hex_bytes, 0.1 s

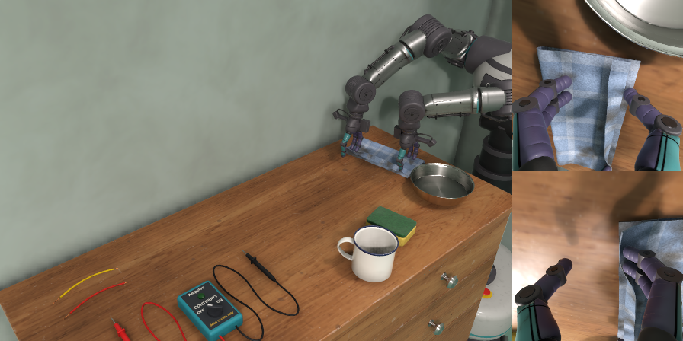R 250 754 1224, -9 99 -10, 65 13 75, 42, tips 0 -27 96, 8 26 97, -8 26 97. L 391 751 1167, 11 99 12, -65 17 -74, 43, tips 0 27 96, 8 -26 97, -8 -27 97. Camera 1559, 0 56 83, 100 0 0

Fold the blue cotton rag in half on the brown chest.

7F67C58118407F38017DC8008008008008008008008008008008008008008008007C1800800800800800800800800800
